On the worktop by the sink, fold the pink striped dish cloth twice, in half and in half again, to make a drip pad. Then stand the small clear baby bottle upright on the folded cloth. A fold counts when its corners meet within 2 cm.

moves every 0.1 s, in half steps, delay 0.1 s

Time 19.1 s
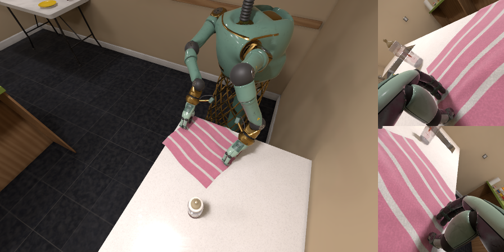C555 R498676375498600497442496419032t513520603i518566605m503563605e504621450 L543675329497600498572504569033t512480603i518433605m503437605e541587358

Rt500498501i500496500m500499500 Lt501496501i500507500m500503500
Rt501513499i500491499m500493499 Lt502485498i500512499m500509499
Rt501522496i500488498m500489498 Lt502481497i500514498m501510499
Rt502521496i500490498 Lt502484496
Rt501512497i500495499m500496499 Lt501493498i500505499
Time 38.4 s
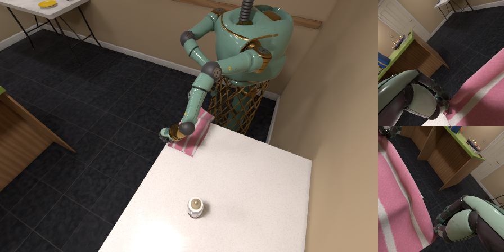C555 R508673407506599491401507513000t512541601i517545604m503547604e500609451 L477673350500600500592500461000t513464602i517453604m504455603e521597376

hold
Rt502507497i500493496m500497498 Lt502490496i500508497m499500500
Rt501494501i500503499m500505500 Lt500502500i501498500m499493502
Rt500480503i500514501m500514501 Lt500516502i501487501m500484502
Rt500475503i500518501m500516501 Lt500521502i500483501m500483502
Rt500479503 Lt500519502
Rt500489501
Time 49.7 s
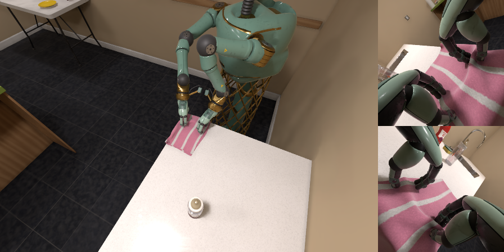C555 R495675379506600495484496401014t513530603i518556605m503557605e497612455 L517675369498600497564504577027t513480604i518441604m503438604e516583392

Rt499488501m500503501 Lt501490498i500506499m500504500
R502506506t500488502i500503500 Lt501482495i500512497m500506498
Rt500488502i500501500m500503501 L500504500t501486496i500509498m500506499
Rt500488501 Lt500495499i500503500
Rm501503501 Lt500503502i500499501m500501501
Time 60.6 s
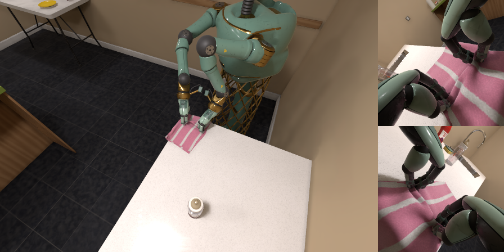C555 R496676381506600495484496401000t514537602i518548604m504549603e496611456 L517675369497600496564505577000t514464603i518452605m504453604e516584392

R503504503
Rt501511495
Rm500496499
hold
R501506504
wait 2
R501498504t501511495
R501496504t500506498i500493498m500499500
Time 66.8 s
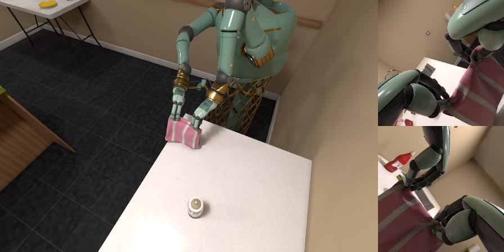C555 R487637355478582447490444418000t514536602i519547605m504546605e498604453 L508637344489597479562523575000t514463603i518452605m504455603e537552396

hold
hold
hold
R504500507
R505500509 L503500503
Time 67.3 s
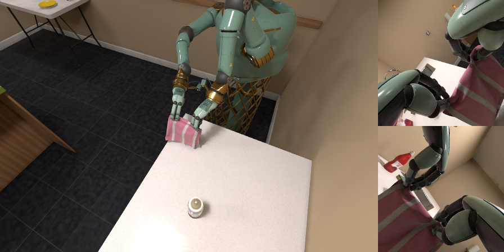C555 R486637355478582447490444418000t514536602i519547605m504546605e498605453 L508637344489597479562523575000t514463603i518452605m504455603e537552396

hold
hold
hold
hold
hold
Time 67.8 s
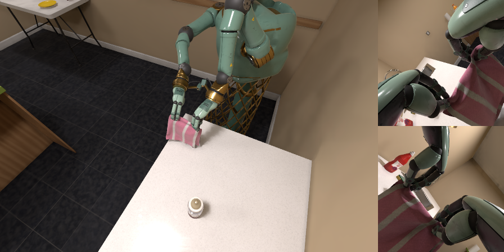C555 R486637356478582447490444418000t514536602i519547605m504546605e498605453 L508637344489597479562523575000t514463603i519452605m504455603e537552395

hold
R510510516511500494500 L509508514508500493500
R518520528521500488500 L515518526519500487500
R521526535527500486500 L517526532525498485500
R521530537529498486500e504462494 L519530536524498483500e501504485
R523534541531498485500e506470494 L519534538519500483500
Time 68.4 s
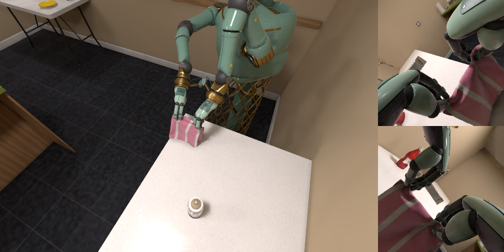C555 R490642361485591460487458410000t514536602i519547605m504546605e497599453 L511642350498600493562507578000t514463603i518452605m504455603e538551394

R523538543532500487500e506482494 L518538540518500483500
R524540545532500489500i498488495 L521540542516500484500
R526542544532498489500 L521540543514500485500
R525542542530498490500 L521542542514500485500
R525544542528500488500 L521544542514500487500
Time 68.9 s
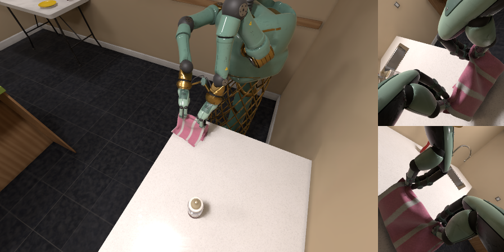C555 R495653372496599488485488402000t513536602i518547605m503546604e498594452 L517652361514599508562485577000t514463603i518452604m504455603e534555393

R525546542522500490500 L520548540513498489500
R523550543516500492500 L520552540514498491500
R521552542514500493500 L520552540514498493500
R522550539514500493500 L519550538515498495500
R521544535513500494500 L517544532513498494500
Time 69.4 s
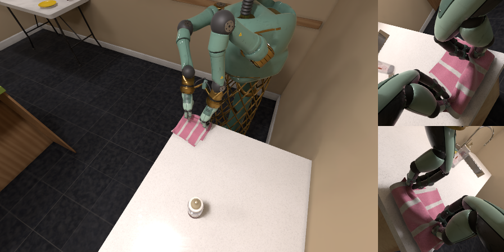C555 R501666382504600507485507401000t513536602i518547605m503546604e497598453 L522666371522595521558469575000t514463603i518452604m504455603e527563390

R516534528509500495500 L515534526509500495500
R510518518506500498500 L510518516
hold
L501500504
hold
hold
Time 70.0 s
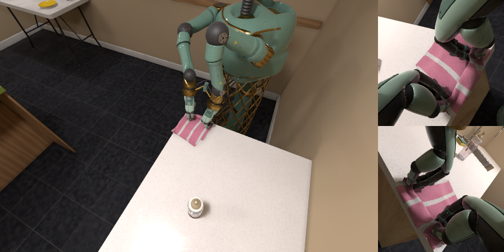C555 R503672387507599513485514402000t513535602i518547605m503546604e497601453 L524672376525593527557464573000t514463603i518453604m504455603e523570387

R502500506
R503500508496498501500 L504498507504496501500
R506498513492494503500 L509498514510492499500
R508496516489492506500 L511498520515490499500
R508496518487490506500 L512498521516488499500
R508496518489490506500 L513498521516488499500
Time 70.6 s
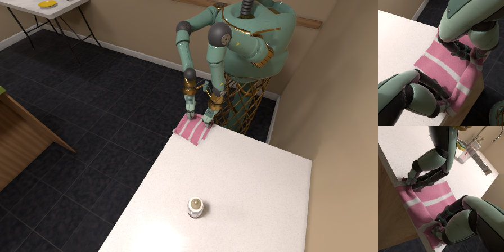C555 R503672388504600508488508401000t513536602i518547605m503546604e495600455 L525672378524591534554459574000t514463603i518453604m504455603e525569383

R510498518489490504500 L513498521516488499500
R509498514491492503500 L510500518513492500500
L503500509506496500500
L501500504
hold
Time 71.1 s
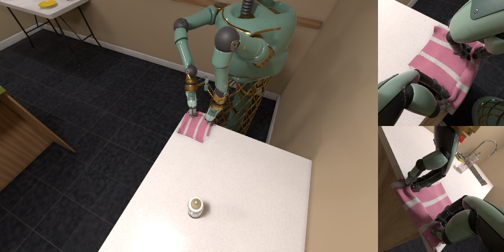C555 R505671390500600499496499400000t513536602i518547605m503546604e492599459 L528672382521586547547449572000t514463603i519453604m504455603e529569377

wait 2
Lt501488495i498510497m500501500
Lt500498499i499504499m500497501
Lt499508501i499496500m500492502
Lt500512502i500493501m500491502
Lt500513502i500492501
Lt500507501i500495500
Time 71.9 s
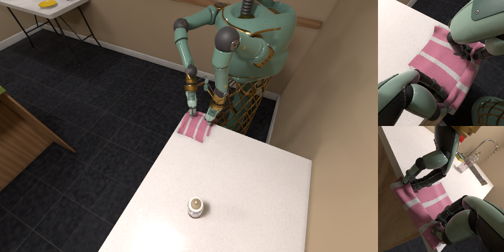C555 R505672390500600500496500400000t513536602i518547605m503546604e492599459 L528672382521586547547449572011t513471604i517448605m504447605e529569376

Li500499500
hold
L500488500498500501500t500507500i500493500m500493500
L499470496t500509500i500491500m500491500
L492466490493504504500
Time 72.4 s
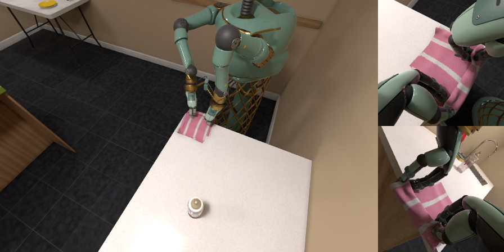C555 R505672390500600500496500400000t513536602i518547605m503546604e492599459 L527669382521586546547450573027t513480605i517441605m504441606e531565378

L485476482482510510500
L479486476477512514500t500505500i500495500m500495500
L476494474476512517500
L479502476474510515500t500504500
L483508481471506514500t500502500
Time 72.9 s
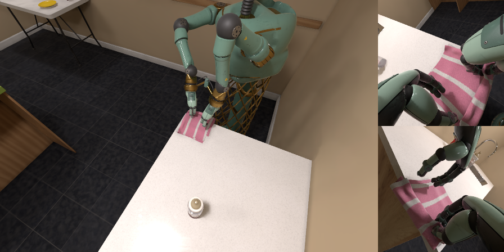C555 R505672390500600500496500400000t513536602i518547605m503546604e492599459 L521666374513596526559471575042t513487605i518433605m504433606e529564384

L487514487471502514500
L492520496471500514500
L499520503473500514500
L503518508479500512500
L504512507486500509500
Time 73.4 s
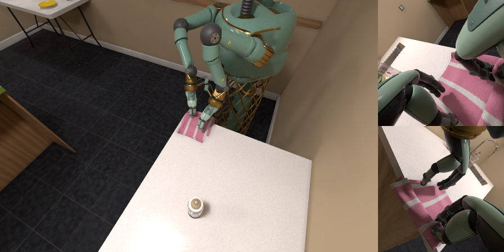C555 R505672390500600500496500400000t513536602i518547605m503546604e492599459 L519670371502600503562496579043t512488605i518433605m504433606e519574393

L506506504493500504500
hold
hold
L501500502
L501502502
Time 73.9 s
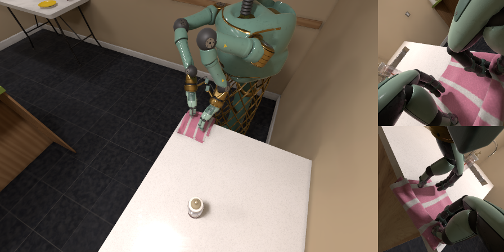C555 R505672390500600500496500400000t513536602i518547605m503546604e492599459 L519671372499600499562501579043t512488605i518433605m504433606e517579396

L501506504
L501508504
L501508502
L503508501
L503508503
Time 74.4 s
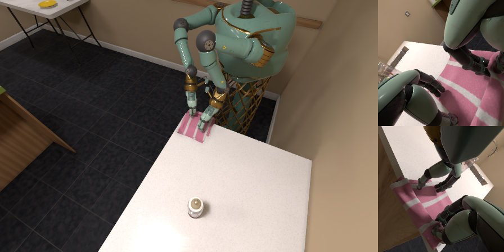C555 R505672390500600500496500400000t513536602i518547605m503546604e492599459 L519673372499600499562501579043t512488605i518433605m504433606e516581395

L501508504
L501508504
L503510503
L501500504
L501498502
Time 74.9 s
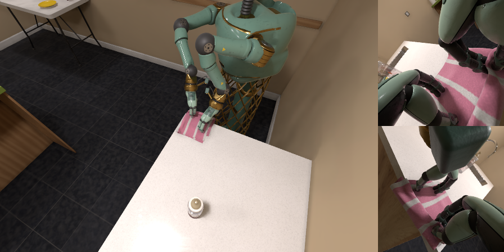C555 R505671391500600500496500400000t513536602i518547605m503546604e492599459 L519675372499600499562501579043t512488604i518433605m504433605e516583395

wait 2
L503500503
hold
Lm499499500
R503498503t501511495i499490496m500497498
R503494503t500504498i500495498m500500499 L503504503
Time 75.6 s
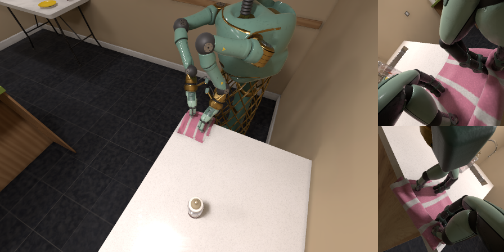C555 R505672390500600500496500400000t513536602i518547605m503546604e492599459 L519675372499600499562501579043t513489605i518433605m503433605e516583395

R504488505t500489502i500508501m500510501
R504480505t500485502i500512501m500513501
R501466504t500485502
R501452504t499486501i500511500m500511500 L501502502
R496448512500504500500m500507500 L501502491
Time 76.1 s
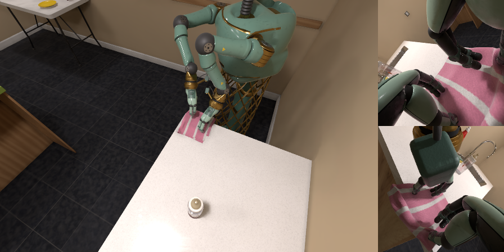C555 R505667391500600500496500400021t513523604i518557606m503557605e492595460 L519675372499600499562501579043t513488604i517433605m503432605e516583395

R486448526500512500500t500495500 L500502475t501501500
R474456541500522500500 L496502463i501500500m501500500
R461466552500528500500 L493502456
R454472558500532500500e480482558 L493502449
R455474560502532499500e482484559 L495502449i500499500m500499500
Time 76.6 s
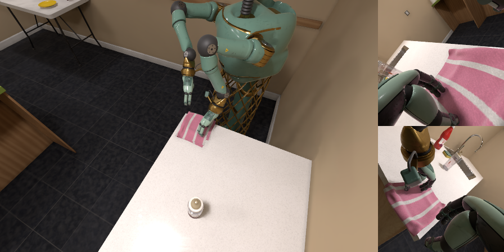C555 R499654398500600499481499402036t513515604i518564605m503564605e489584468 L518675365500600499562501579044t513490604i518434605m504434605e517582389

R456474557502532499500 L498502450t499499500
R457474555502532499500 L498502450
R464478548501526502500 L497502448t499498500m499498500
R473484539501520502500 L497502448
R483490525502514499500 L496502451t499498500i500498500
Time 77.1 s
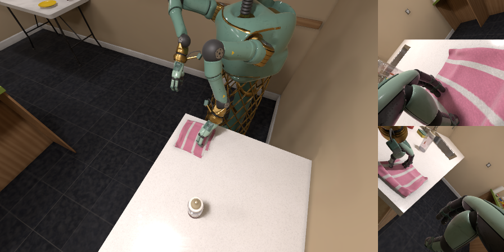C555 R486647413500600499454499411036t513515604i518564605m503564605e486579483 L517675351500600499562501579044t513490604i518434605m504433605e521581379

L497502454m500499501
L500502468i499498500m500499501
hold
L501502497
L502502499
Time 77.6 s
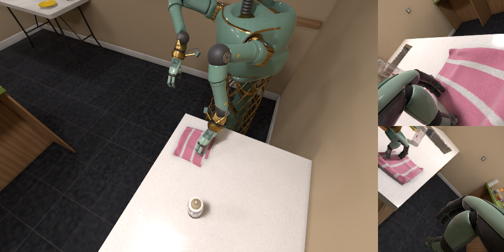C555 R484645416500600500449500414036t513515604i518564605m503564605e486578486 L516675342499600499562501579044t513489604i517432605m503432605e525580374

Li500500501
hold
hold
R501500497 Li501500500
hold
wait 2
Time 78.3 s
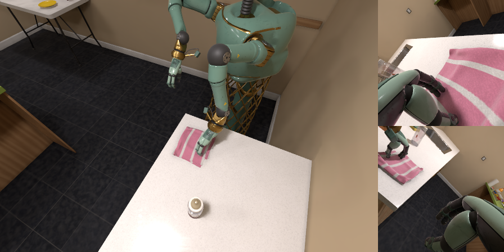C555 R484645415500600500449500414036t513515604i518564605m503564605e486578485 L516675342499600499562501579044t512489604i518432606m503432605e525581374

Li500500499
L503492501t500507500i500492499m500492500
L501470504500502500500t500518500i500481499m500481500
L500462506500510500500t500523498i500481499m500477499
L498476513500524500500t500516498i500489499m500485499
L498490518500532500500i500494499m500494499
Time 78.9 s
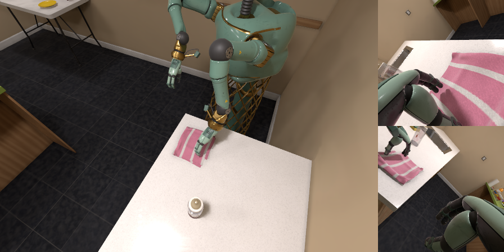C555 R484645415500600500449500414036t513515604i518564605m503564605e486578485 L515670342500600499564501577075t512504605i518416605m503416606e526575374

R501500504 L498498518500536500500
L495500516500538500500
L495500516500538500500
L495500516500536500500
L495500516500536500500
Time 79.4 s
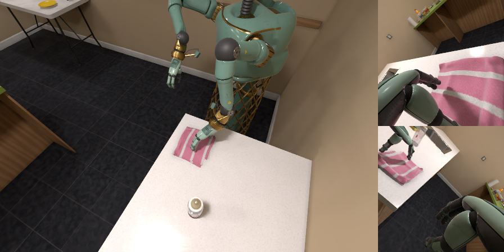C555 R484645415500600500449500414036t513515604i518564605m503564605e486578485 L514669346499600499586501551081t512511603i518410604m503410605e530574370

L496500518500536500500
L496498518501536502500e504506492
L495498516501536502500
L496500518502536499500
L496500518500538500500
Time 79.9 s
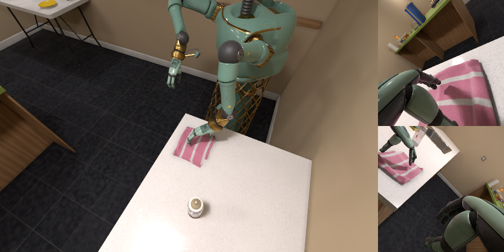C555 R484645415500600500449500414036t513515604i518564605m503564605e486578486 L512669350499600500599501515081t512511603i518410604m503410605e532575368

L498500518500536500500
L498500518500536500500
L495500516500536500500
L496502518500536500500
L498504518500532500500
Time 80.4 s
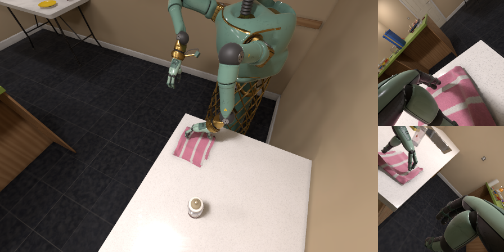C555 R484645415500600500449500414036t513515604i518564605m503564605e486578486 L510669354499600500598501480081t512511603i518410604m503410605e532576367

L500512517500524500500
L503524516500512500500
L505526515
L507514514500498500500
L510502518500496500500
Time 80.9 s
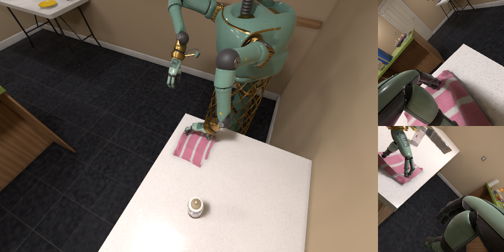C555 R483645415500600500449500414036t513515604i518564605m503564605e486578486 L510674357499600500594501466081t512511603i518410604m503410605e530580366

L511498520500494500500
L511500520
L508500518500496500500t501499500
L507498514500496500500
L505498509
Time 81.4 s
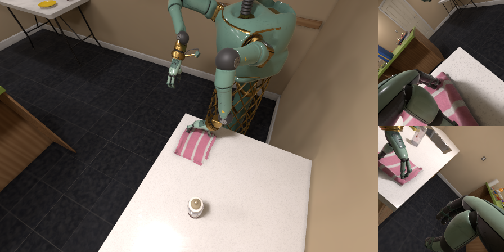C555 R484645415500600500449500414036t513515604i518564605m503564605e486578486 L512674361499600500595501470081t512511603i518410604m503410605e530579367

hold
hold
hold
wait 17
L505500509501494502500
L510500516501490502500
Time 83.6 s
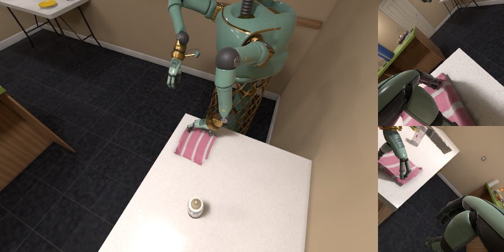C555 R484645415500600500449500414036t513515604i518564605m503564605e486578486 L513674362499600500596501471081t513510603i518410604m503410605e530579367

L513500519500488500500
L512500517500488500500
L508500512
hold
hold
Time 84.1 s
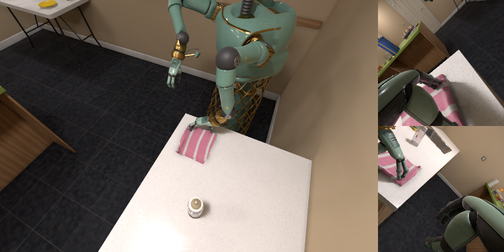C555 R484645415500600500449500414036t513515604i518564605m503564605e486578486 L515674365499600501598501480081t513510603i518410604m503410605e530579367

hold
hold
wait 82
L504484499500502500500
L508470493501508502500
L515480482499520504500
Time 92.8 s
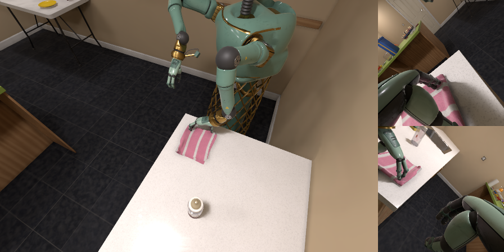C555 R483645415500600500449500414036t513515604i518564605m503564605e486578486 L515673365499600501598501479081t513510603i518410604m503410605e531578367

L519500475499528504500
L516518480501520502500
L509526490
L503518501
hold
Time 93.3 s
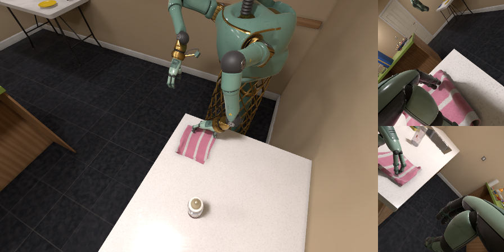C555 R484645415500600500449500414036t513515604i518564605m503564605e486578485 L518674360496600502593504464081t513510603i518410604m503410605e534580363

hold
hold
hold
hold
L504500507
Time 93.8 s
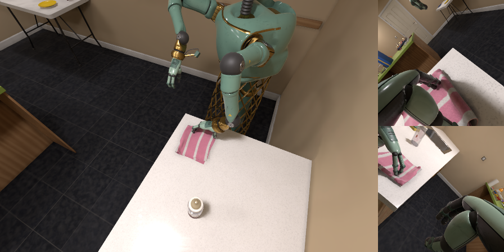C555 R484645415500600500449500414036t513515604i518564605m503564605e486578486 L518674360497600501593504464081t513510603i518410604m503410605e534581363

L507500514498498501500
L509498520
L509498520500498500500
L508498518500496500500
L508500518
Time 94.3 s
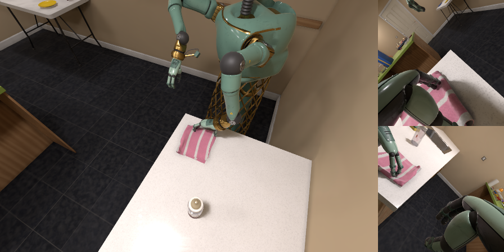C555 R484645415500600500449500414036t513515604i518564605m503564605e486578486 L520674363496600501594504466081t513510603i518410604m503410605e534580363

L506500513500498500500
hold
hold
hold
hold
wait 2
